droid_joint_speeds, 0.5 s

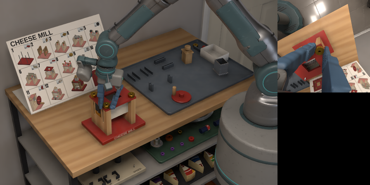R joints -50 34 103 0 37 91, 396 439 153, 7 8 -99, 65 76 10, 25. Torso joints 269. Base. Camera -759 1073 1165, 67 -46 -59, -56 -83 1

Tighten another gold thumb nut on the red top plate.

[0.00, 0.00, 0.00, -0.07, 0.00, 0.59, 1.00, 0.000, 0.000, 0.000, 0.000]
